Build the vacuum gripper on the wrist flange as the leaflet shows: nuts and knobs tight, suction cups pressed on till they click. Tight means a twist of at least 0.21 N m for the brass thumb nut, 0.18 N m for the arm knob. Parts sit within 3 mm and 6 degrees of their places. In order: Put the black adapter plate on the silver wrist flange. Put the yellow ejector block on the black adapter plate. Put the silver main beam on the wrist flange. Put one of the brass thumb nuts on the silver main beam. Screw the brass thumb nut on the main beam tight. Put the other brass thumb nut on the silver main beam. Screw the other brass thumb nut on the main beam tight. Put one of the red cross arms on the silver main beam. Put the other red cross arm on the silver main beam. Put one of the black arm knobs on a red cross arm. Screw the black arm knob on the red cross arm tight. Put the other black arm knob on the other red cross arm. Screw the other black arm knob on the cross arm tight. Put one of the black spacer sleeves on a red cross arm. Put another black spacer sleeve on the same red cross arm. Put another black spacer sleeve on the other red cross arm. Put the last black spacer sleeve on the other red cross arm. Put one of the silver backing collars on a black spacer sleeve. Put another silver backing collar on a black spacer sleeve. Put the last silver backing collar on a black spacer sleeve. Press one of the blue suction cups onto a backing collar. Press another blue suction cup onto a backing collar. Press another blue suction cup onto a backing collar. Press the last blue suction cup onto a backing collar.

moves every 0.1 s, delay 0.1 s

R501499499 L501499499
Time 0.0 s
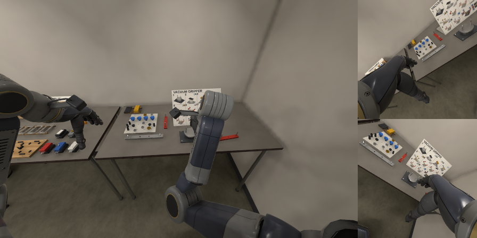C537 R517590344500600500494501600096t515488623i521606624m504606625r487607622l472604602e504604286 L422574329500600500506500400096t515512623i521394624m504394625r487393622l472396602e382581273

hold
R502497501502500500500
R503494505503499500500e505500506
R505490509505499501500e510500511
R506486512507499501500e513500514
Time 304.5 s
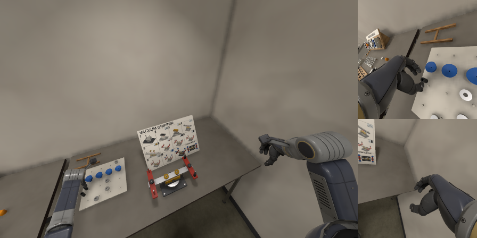C537 R591608327500600500533500594044t515518624i524576625m506576625r490540566l478539559e607612252 L357684332500600500593500463028t515475624i524432625m507432625r490459566l478461560e414629250

L500511498
L501513498
L501511499
L500508499
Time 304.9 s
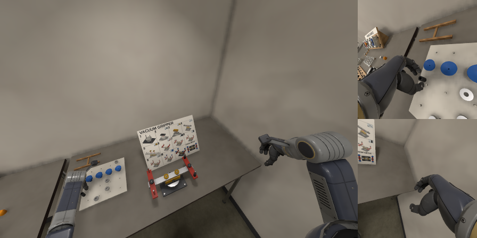C537 R591608327500600500533500594044t515518624i524576625m506576625r490540566l478539559e607612252 L357688332500600499593500463028t515475624i524432625m507432625r490459566l478461560e414630250

L500506499
hold
hold
hold
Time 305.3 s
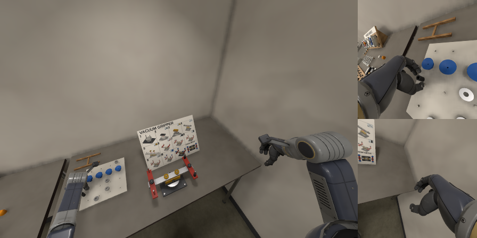C537 R591608326500600500533500594044t515518624i524576625m506576625r490540566l478539559e607612252 L358691332500600500593500463028t515475624i524432625m507432625r490459566l478461560e415630250

Lt500495500i500504500m500504500
hold
Li500504500m500504500
Lt500496500i500505500m500504500
Lm500504500
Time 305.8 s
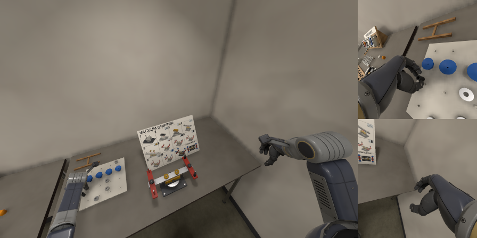C537 R591608327500600500533500594044t515518624i524576625m506576625r490540566l478539559e607612252 L358691332500600500593500463019t516470624i524436625m507436625r490459566l478461560e415630250

Lt499496500i500505500m500504500
Lt499496500i500505500m500504500
Lt500496500i500504500m500504500
Lt501497499i500501499m500501499
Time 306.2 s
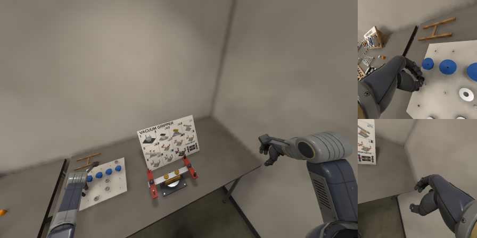C537 R591608327500600500533500594044t515518624i524576625m506576625r490540566l478539559e607612252 L357691332500600500593500463010t515467625i524442626m507441625r490459566l478461560e415630250

Lt501493498i499502499m499502499r500500498l500500499
Lt501489496i499504498m499504498r500500497l501500497
hold
Lt501489497i499506498m500506498r500500497l501499497
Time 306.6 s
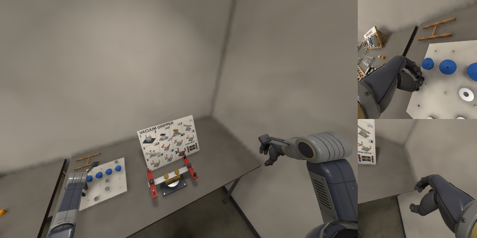C537 R591608327500600500533500594044t515518624i524576625m506576625r490540566l478539559e607612252 L358691332500600500593500463008t515465624i524442625m506441625r490459564l479461558e415630250

Lt501494498i499504499m500504498r500500497
Ll500500498
Lr500500497l500500498
Li499503499l500500498
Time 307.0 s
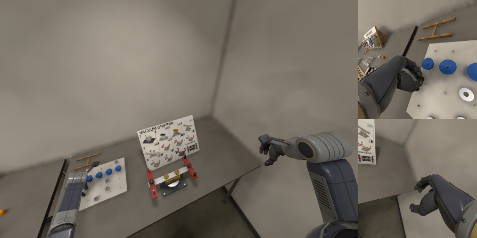C537 R591608327500600500533500594044t515518624i524576625m506576625r490540566l478539559e607612252 L357691332500600500593500463008t515465624i524442625m506441625r490459561l479460555e415630250

L500495499
L500488499m500503499r499499498l500499498
L506479500500503500500e498500496
L517472502500506500500
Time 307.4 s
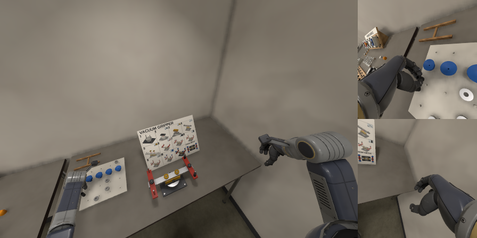C537 R591608326500600500533500594044t515518624i524576625m506576625r490540566l478539559e607612252 L358687332500600500593500463008t515465624i523442625m506441625r490459558l479459552e415630250

L530470503500509500500t500493498r500499499l500499499
L541473504500510500500t500492498m500504499
L547476505499510499500t501491497i500504498m500505498r500499499
L548479505499511499500t501490497i499505499m500506498r500499499
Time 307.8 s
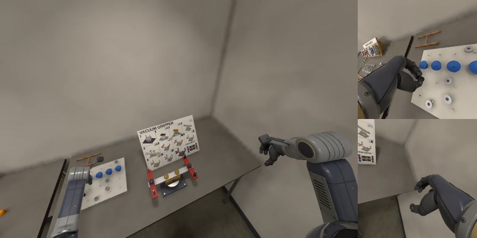C537 R591608327500600500533500594044t515518624i524576625m506576625r490540566l478539559e607612253 L372675334499600500587500451008t514465624i523442625m506441625r490458557l478458551e419632246

L549481505500511500500e511505495
L549481506500511500500
L549481506500511499500
L550482506500511499500
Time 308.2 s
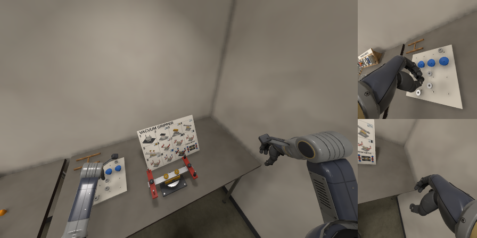C537 R591607327500600500533500594044t515518624i524576625m506576625r490540566l478539559e607612253 L394666337499600500577500437008t514465624i523443626m506441625r490457556l478458551e424634244

L549483505500510500500
L548482505500510500500
L548482505500511499500e494497509
L547482505500511499500
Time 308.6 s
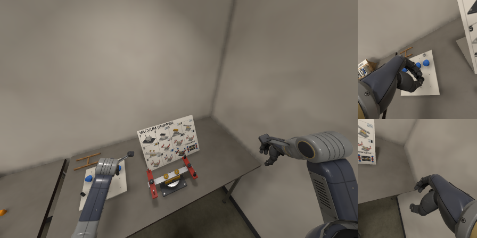C537 R591607327500600500533500594044t515518624i524576625m506576625r490540566l478539559e607612253 L416658339499600500566500425008t514465624i523443626m506441625r490457556l478458551e427635245

L546482505500511500500
L546481505500511500500
L546482506500510499500
L547485506499510499500
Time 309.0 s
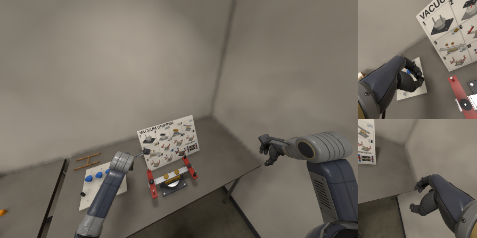C537 R591608327500600500533500594044t515518624i524576625m506576625r490540566l478539559e607612253 L437650342499600500553500415008t514465624i523443626m506441625r490457556l478458551e424633252

L543493506499509500500e496492525
L534503505500508500500e499495516
L522510503500506499500
L510513501500503499500
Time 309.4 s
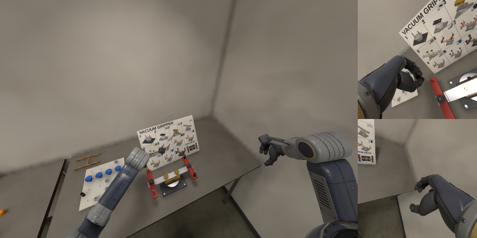C537 R591608326500600500533500594044t515518624i524576625m506576625r490540566l478539559e607612252 L454649344499600499542500409008t514465624i523443626m506441625r490457556l478458551e423630261

L502510499
L499504499
L499501499
hold
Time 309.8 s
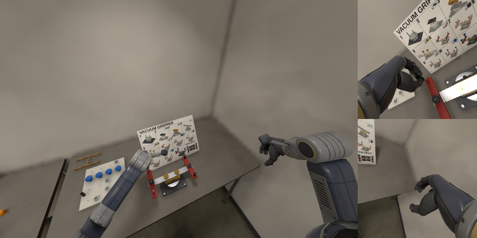C537 R591608326500600500533500594044t515518624i524576625m506576625r490540566l478539559e607612253 L455652345499600499540499408008t514465624i523443626m506441625r490457556l478458551e424631261

L499500499501501500500
hold
L499499498500500500500
hold
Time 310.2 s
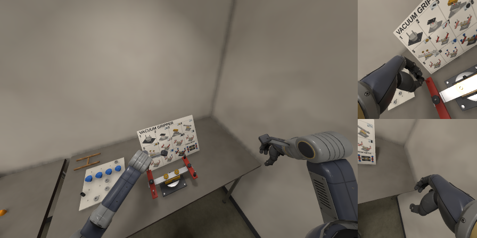C537 R591608326500600500533500594044t515518624i524576625m506576625r490540566l478539559e607612252 L455653345499600500540500408008t514465624i523443626m506441625r490457556l478458551e424631260

hold
L500501499504500501500t502491498i499505498m500506497
L500502498507500502500
L500502497
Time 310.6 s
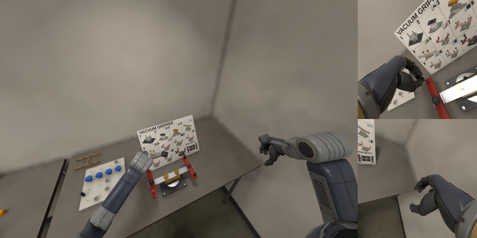C537 R591608326500600500533500594044t515518624i524576625m506576625r490540566l478539559e607612252 L455653345498600503540504408008t515465624i523443625m507442625r490457556l478458551e425632259

L500502498502500500500
L499502499
L499503500
L499504500
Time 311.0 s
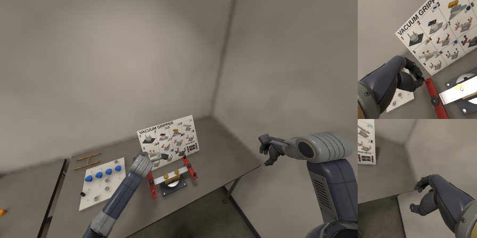C537 R591608327500600500533500594044t515518624i524576625m506576625r490540566l478539559e607612253 L455654345498600506540507408008t515465624i523443625m507442625r490457556l478458551e426633255

L499504499t502489497i500504499
hold
hold
hold
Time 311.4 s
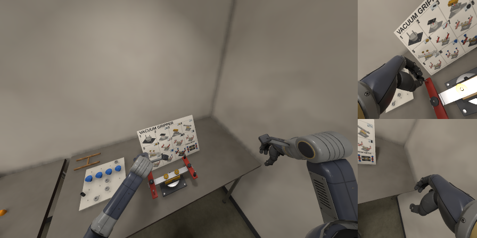C537 R591608327500600500533500594044t515518624i524576625m506576625r490540566l478539559e607612253 L455655345498600506540507408007t515465624i524443625m507442625r490457556l478458551e427633255

hold
hold
hold
L499500499
L498500499
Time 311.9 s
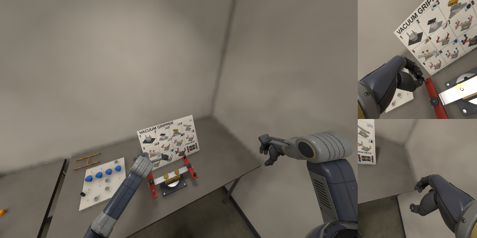C537 R591608327500600500533500594044t515518624i524576625m506576625r490540566l478539559e607612253 L455655345498600506540507408007t515465624i524443625m507442625r490457556l478458551e427633255

hold
hold
hold
L499504499
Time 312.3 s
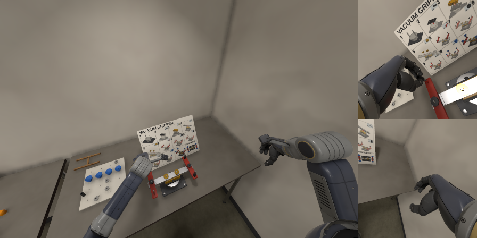C537 R591608327500600500533500594044t515518624i524576625m506576625r490540566l478539559e607612253 L455655345498600506540507408007t515465624i524443625m507442625r490457556l478458551e427633254

L499510499
L499514499
L499515499
L499515499e501501495
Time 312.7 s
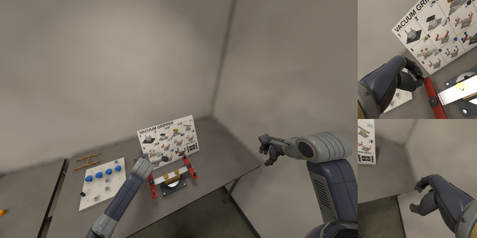C537 R591608327500600500533500594044t515518624i524576625m506576625r490540566l478539559e607612253 L455659345498600506540506408007t515465624i524443625m507442625r490457556l478458551e428634252

L499513499
L498509499
L499507498
hold
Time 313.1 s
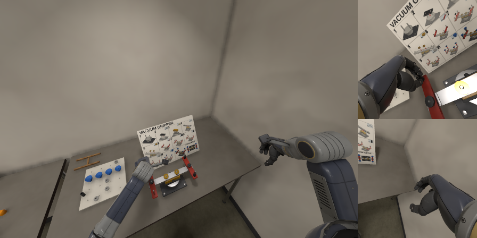C537 R591608327500600500533500594044t515518624i524576625m506576625r490540566l478539559e607612253 L455665345498600506540506408007t515465624i524443625m507442625r490457556l478458551e429635250

hold
hold
Lt501495499i499502499m500502499
Lt500499500i500501500m500501500
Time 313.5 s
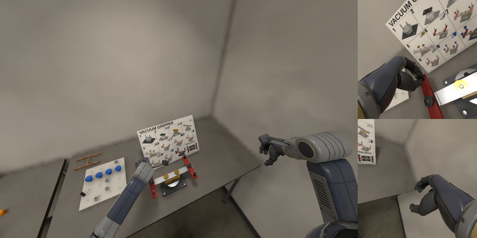C537 R591608327500600500533500594044t515518624i524576625m506576625r490540566l478539559e607612253 L455666345498600506540507408007t515465624i524443625m507442625r490457556l478458551e429635249

Lt500501500i500498500m500499500
Lt500502500i500497500m500497500
Lt500503500i500496500m500496500
Lt500508500i500491500m500492500r500501502l500501501
